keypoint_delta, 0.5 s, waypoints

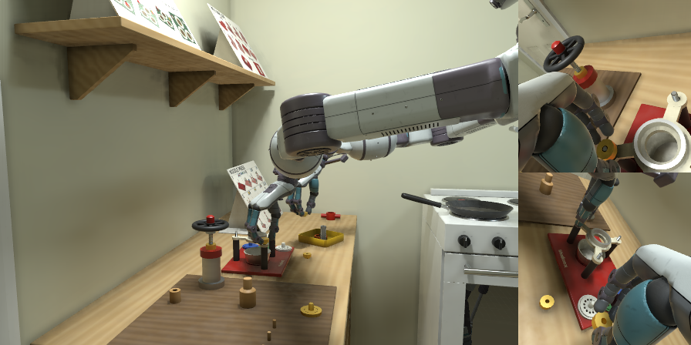R 157 312 1486, 0 100 0, -86 0 -51, 17, tips 21 38 153, 33 77 154, 8 75 154. L 14 342 1252, 0 100 0, 79 0 62, 32, tips 22 -32 153, 33 -84 154, 9 -84 154. Base. Camera 457, 0 12 99, 100 1 0

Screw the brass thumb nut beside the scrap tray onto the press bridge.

R500500500487500492513500508t501512497i499493497m500495498 L500500500492500493509500507t500494500i500504500m500507500 B500500500
